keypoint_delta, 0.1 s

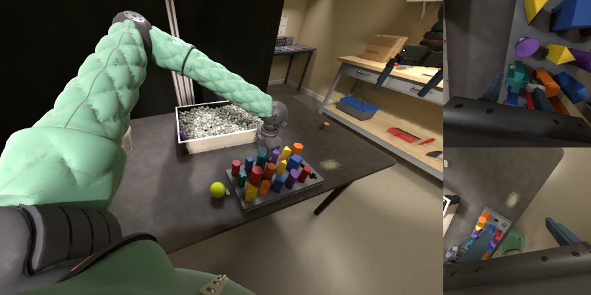R 592 195 495, 0 100 0, 91 0 -41, 110. L 187 481 472, 0 100 -1, 34 -1 -94, 52. Base. Head 24 42. Camera 594, 0 68 73, 100 1 0

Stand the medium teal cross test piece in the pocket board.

R500500500 L500496500502500493498500506 B500500500
